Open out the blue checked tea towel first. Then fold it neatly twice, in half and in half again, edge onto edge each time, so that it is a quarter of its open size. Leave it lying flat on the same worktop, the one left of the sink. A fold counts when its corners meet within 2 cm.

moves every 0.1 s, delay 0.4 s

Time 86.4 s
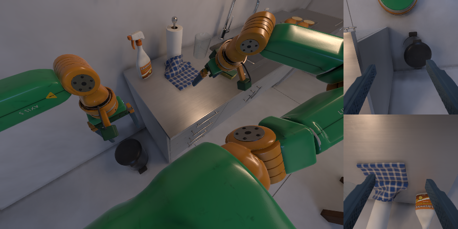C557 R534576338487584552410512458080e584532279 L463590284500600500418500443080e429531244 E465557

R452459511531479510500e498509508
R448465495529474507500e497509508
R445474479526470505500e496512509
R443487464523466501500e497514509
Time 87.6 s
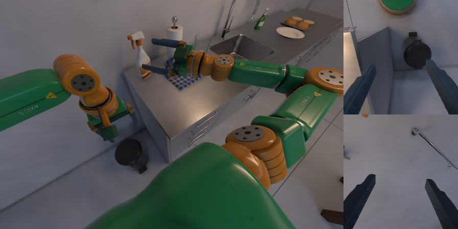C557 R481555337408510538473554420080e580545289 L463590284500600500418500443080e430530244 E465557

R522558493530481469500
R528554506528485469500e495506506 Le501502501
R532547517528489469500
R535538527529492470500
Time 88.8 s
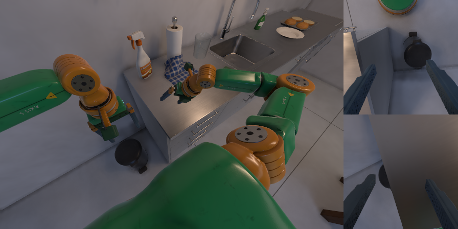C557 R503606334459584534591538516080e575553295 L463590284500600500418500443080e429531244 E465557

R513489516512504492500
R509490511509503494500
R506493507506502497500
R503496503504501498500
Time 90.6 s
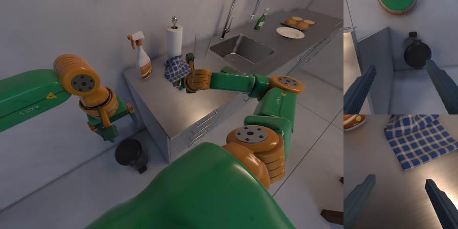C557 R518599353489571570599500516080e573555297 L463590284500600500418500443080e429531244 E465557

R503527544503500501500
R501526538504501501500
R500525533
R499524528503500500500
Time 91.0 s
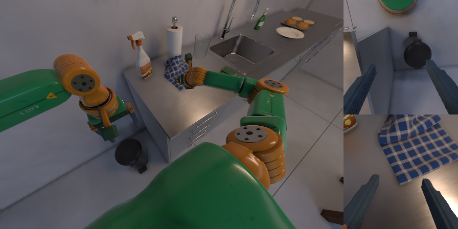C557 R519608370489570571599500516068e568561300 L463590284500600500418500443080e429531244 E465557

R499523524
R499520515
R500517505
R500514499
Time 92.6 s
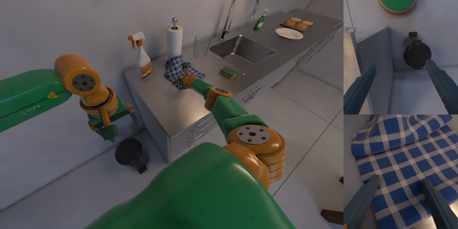C557 R519630396489564576599498516068e540573307 L463590284500600501418500443080e430531247 E465557

R500504461491499500500e522490495
R499503459491499500500
R499502458491499500500
R499502459491499499500
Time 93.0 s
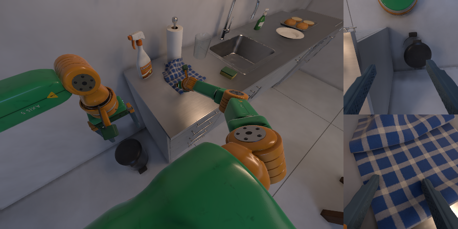C557 R519630385489569572599498517068e554573303 L463590284500600500418500443080e430531245 E465557

R499502460491499499500
R498501460491499499500
R498501460491499499500
R498501460490499498500
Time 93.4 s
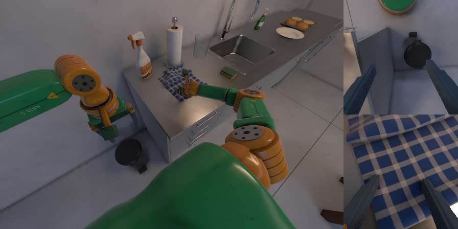C557 R519630369489575565598499518068e563569300 L463590284500600500418500443080e430531245 E465557

R498501459489498498500
R497501458489498498500
R497501458488498498500
R497501458488498497500
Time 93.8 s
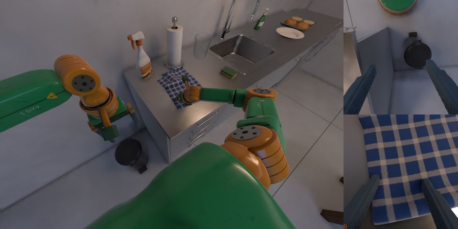C557 R518630353489582556598500520068e568566298 L463590284500600500418500443080e429531244 E465557

R497501459489498497500
R497501461489498498500
R498500464490498498500
R498500469491498498500
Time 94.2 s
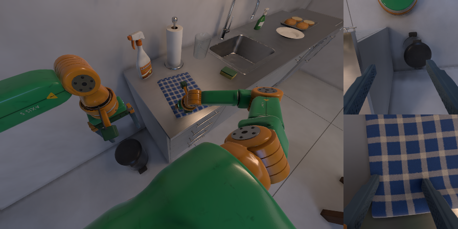C557 R517631337490590544598500522068e569564297 L463590284500600500418500443080e429531244 E465557

R498500474493498498500
R499500484495499498500
hold
R500500497499500500500
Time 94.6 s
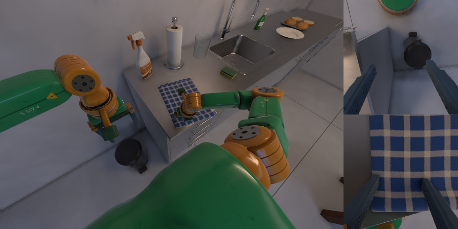C557 R516631322492595530597500524068e569565297 L463590284500600500418500443080e430531244 E465557

R500500498
hold
hold
R499480503503500501495
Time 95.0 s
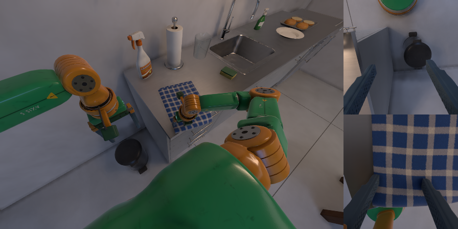C557 R515631316494597524597500526068e568566298 L463590284500600500418500443080e430531245 E465557

R498462510506500501490
R496459522508502502494
R495466535509505502494
R494473549510507502500
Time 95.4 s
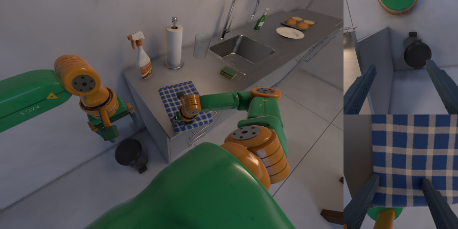C557 R515631315494597523597500526065e569565298 L463590284500600500418500443080e430531244 E465557

R493478557511508502495e486500510
R493484559511508502500
R494491557510507501495
R496499557509506501500
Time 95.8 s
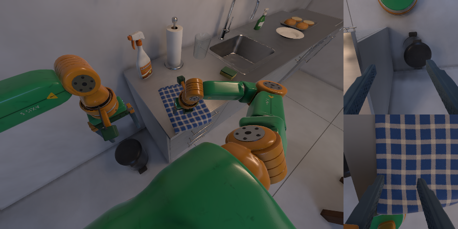C557 R514615327492594534598500522052e569561299 L463590284500600500418500443080e429531245 E465557

R497504558509505501496
R498506554508505501500
R498506545507504501500
R499503526
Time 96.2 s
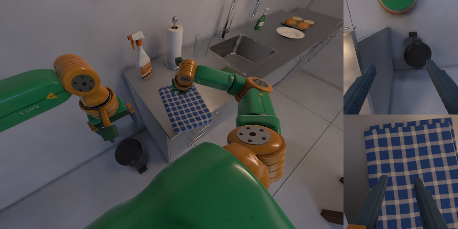C557 R511610351495589546599500511042e562562303 L463590283500600500418500443080e430531244 E465557

R500500509
hold
hold
hold
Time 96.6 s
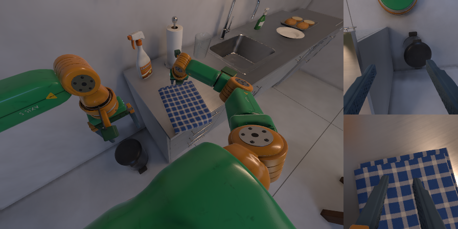C558 R511613372497585553600500505038e551565306 L463590283500600500418500443080e430531244 E465557

hold
hold
R499500499
hold
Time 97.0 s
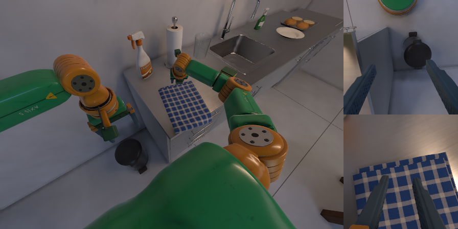C557 R511613373497584554600500505038e550565307 L463590283500600500418500443080e429531244 E465557

R500499499
hold
hold
R515505504501506500500
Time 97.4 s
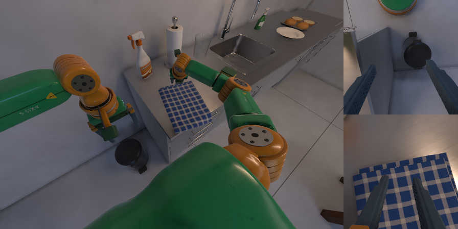C558 R511613373497584554600500505038e550565306 L463590283500600500418500443080e430531244 E465557

R532512510502511500500
R541517513502514500500
R541518514502514499500
R532520513501511499500
R520521511501507499500
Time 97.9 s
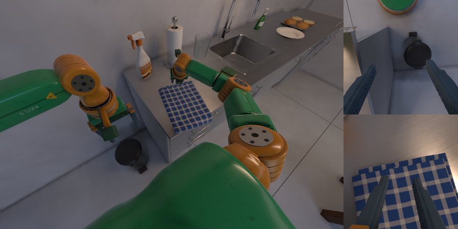C557 R513614374498584555600500502038e551565306 L463590283500600500418500443080e430531244 E465557

R510520507501504499500
R504518504
R501515500
R500511498
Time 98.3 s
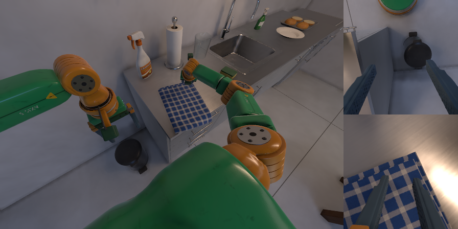C558 R528621380509582556599500484038e552567305 L463590283500600500418500443080e429531244 E465557

R499506498
L500500499
hold
hold
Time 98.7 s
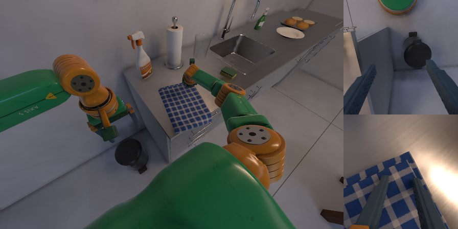C558 R532629383511582556598500481038e548570305 L463590283500600500418500443080e430531244 E465557

R500502498
R500501499499500501493
hold
R499501498
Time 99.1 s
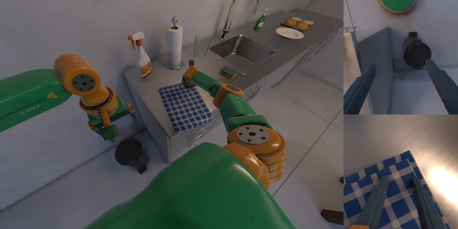C557 R532630384512581557598499481038e547570306 L463590284500600500418500443080e430531245 E465557

R499501498500500501493
hold
R499501498500500501493
hold
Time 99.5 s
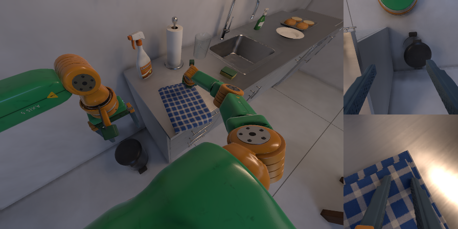C557 R532630384512582556598499481031e547570306 L463590284500600500418500443080e430531245 E465557

R499501498500500500493
hold
R499501498499500500496
hold
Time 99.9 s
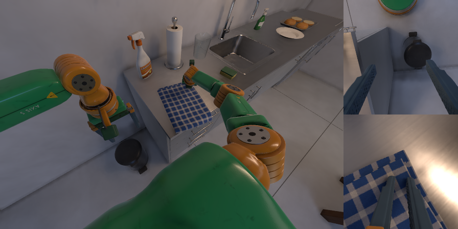C557 R532630384511582557598500481017e548570306 L463590284500600500418500443080e430531245 E465557

R499501499500500501497
hold
hold
hold
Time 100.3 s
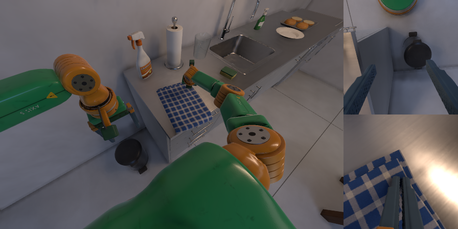C557 R532630384511582556598499481003e548570306 L463590284500600500418500443080e429531245 E465557

R499501498
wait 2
R499495498497500500510
R497489498496500500539
R489490499496501501500
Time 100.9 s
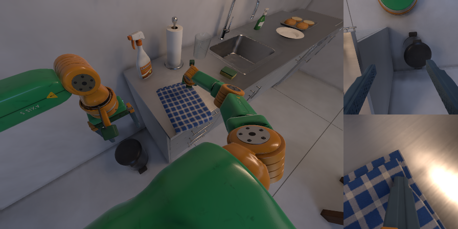C557 R532630384511582557598500481000e548570306 L463590284500600500418500443080e430531245 E465557

R482495498498503501518
R485501497
R493504497500501500500
R498507497
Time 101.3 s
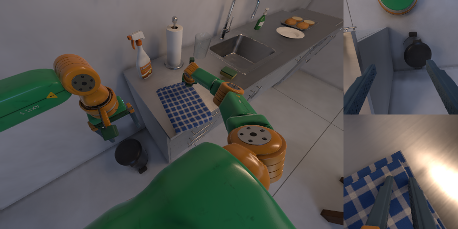C558 R531628383511584553598500480034e547569306 L463590284500600500418500443080e430531244 E465557

R500509497
R501507498
R500503497
R500503498
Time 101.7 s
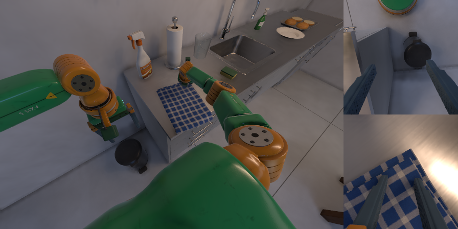C557 R526629384512585552597500478041e541568307 L463590283500600500418500443080e430531244 E465557

hold
hold
hold
R500502498499500500493
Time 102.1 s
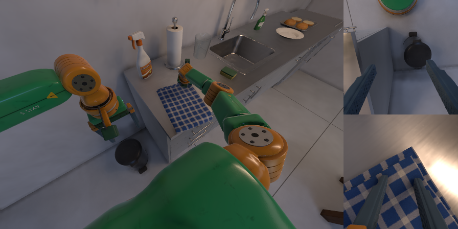C557 R526630384512584552597500478041e540569308 L463590284500600500418500443080e430531245 E465557

hold
R500502499500500501493
hold
R500502498500500501493
hold
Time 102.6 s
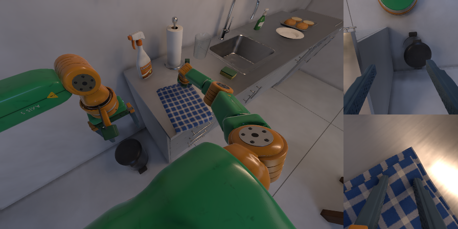C557 R526630384513585552597499478035e539569308 L463590284500600500418500443080e430531245 E465557

R499502499499500500493
hold
R499502498500500501494
R499502498
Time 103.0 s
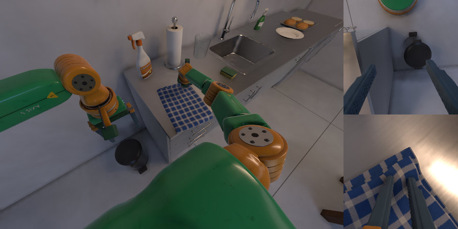C557 R526630384512584552597500477021e539569308 L463590284500600500418500443080e430531245 E465557

R500502498500500501497
hold
hold
hold
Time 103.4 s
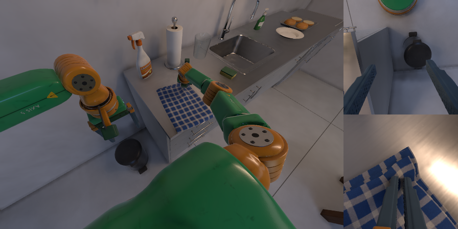C557 R526630384512585552597500477008e539569307 L463590284500600500418500443080e430531245 E465557

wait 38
R499494499499494500512
R499487499499486500530
R500488499500479500500
R501493498499475501516
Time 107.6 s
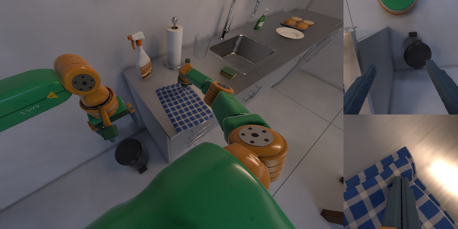C557 R526630384512585552597500477000e539569307 L463590284500600500418500443080e430531245 E465557

R501496498498474500500
R500496499499477500500
R499498499500486500500
R499499499500494500500
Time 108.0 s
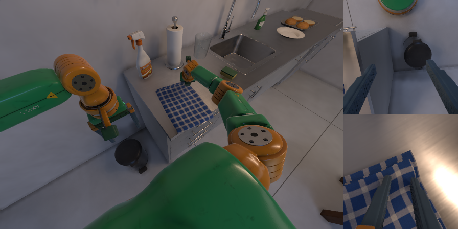C558 R526627383501585552600500499040e546568306 L463590283500600500418500443080e430531244 E465557

hold
R500499497
hold
hold
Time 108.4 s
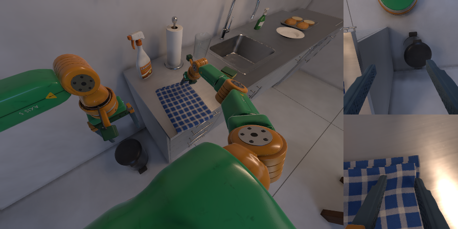C558 R526626384487586549597500526043e548567306 L463590283500600500418500443080e429531244 E465557

hold
hold
R500499497
R501499496
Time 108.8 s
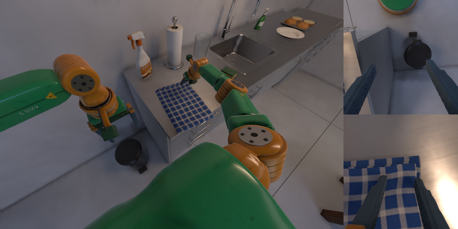C558 R526626384487587548596500526043e548566306 L463590283500600500418500443080e430531244 E465557

hold
hold
hold
hold
R498503497500493500500
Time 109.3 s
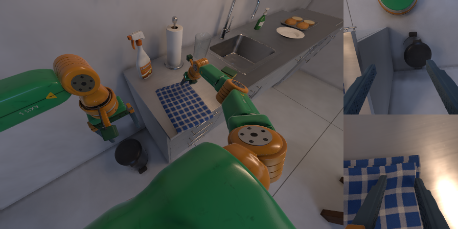C558 R526626384487587548596500526043e549567306 L463590283500600500418500443080e430531244 E465557

R496507497500486500500
R497510497500489500500
R498510498
R500507497
hold
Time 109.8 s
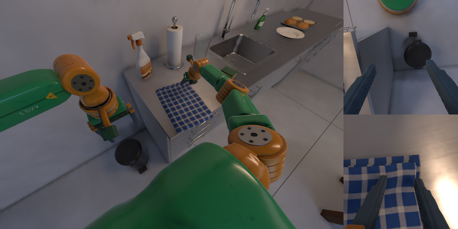C558 R526627384485587548595500530043e549567306 L463590283500600500418500443080e430531244 E465557

hold
hold
R500502498499500500490
R500501498499500500490
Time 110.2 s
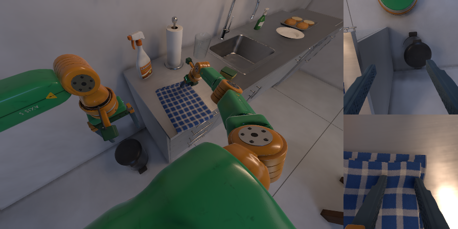C557 R525630384480586546592500539043e545567307 L463590284500600500418500443080e430531245 E465557

R499501497499500501490
R499501497500500500490
R499501497500500500490
R499501497500500500476
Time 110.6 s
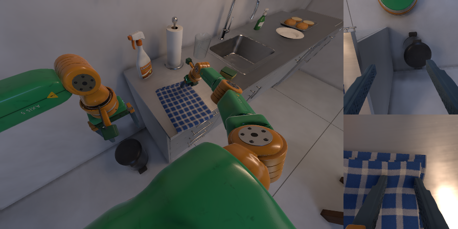C557 R526630384481586546592499539034e545567308 L463590284500600500418500443080e430531245 E465557

hold
hold
hold
hold
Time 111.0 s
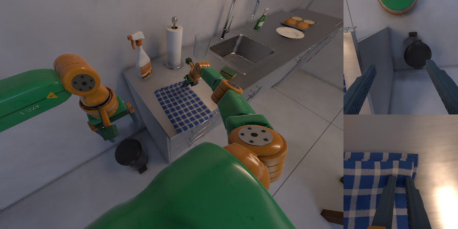C557 R525630384481586546592499539014e545567307 L463590284500600500418500443080e429531245 E465557

hold
R500500497499500500512
R499494497498500500500
R496489497498499499537
R486490496499495498500
R477494494499492498516
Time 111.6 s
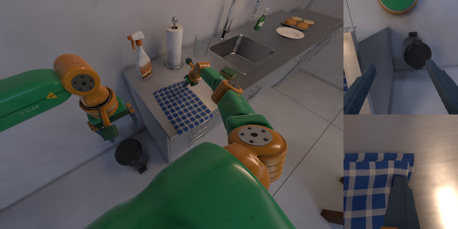C557 R525630384481586547592500539000e545568307 L463590284500600500418500443080e429531245 E465557

R477498493499492499500
R483501494500495499500
R491506496
R498510497500499500500
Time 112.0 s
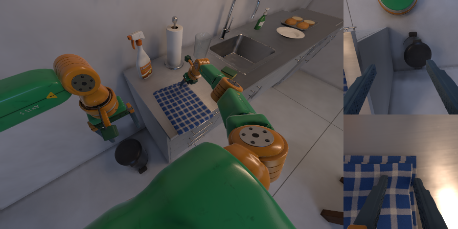C558 R523627384480588544591499542041e544566307 L463590283500600500418500443080e430531244 E465557

R500508496
hold
hold
R500501497
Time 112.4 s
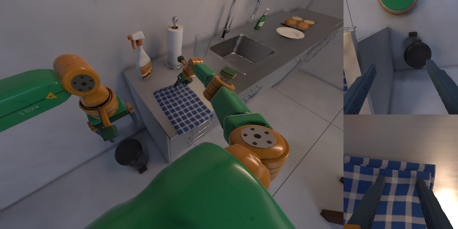C557 R516629383479588542587498549049e538565308 L463590283500600500418500443080e430531244 E465557

hold
hold
hold
R500502497500500500490
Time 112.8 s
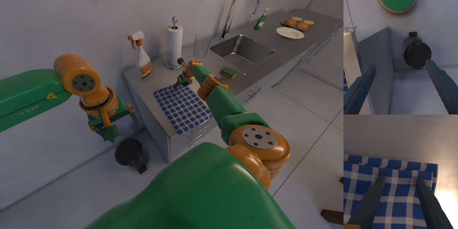C557 R516630383478588542587498549049e534564309 L463590284500600500418500443080e430531245 E465557

R500502497500500500490
hold
hold
hold
R500501496499500501490
